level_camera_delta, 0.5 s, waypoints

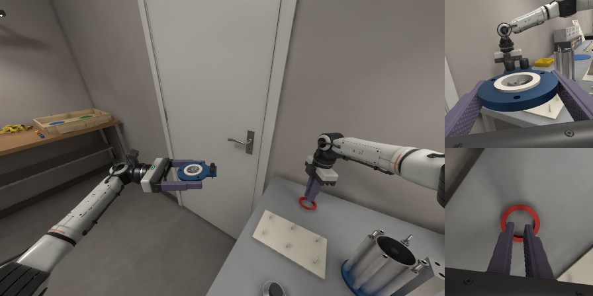R 370 488 459, 0 100 0, -3 0 -100, 16. L -74 318 399, 100 0 1, 1 0 -100, 100. Base. Camera 534, 0 48 88, 100 0 0

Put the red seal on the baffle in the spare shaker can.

R502527498 L500499500500499500490 B500500500
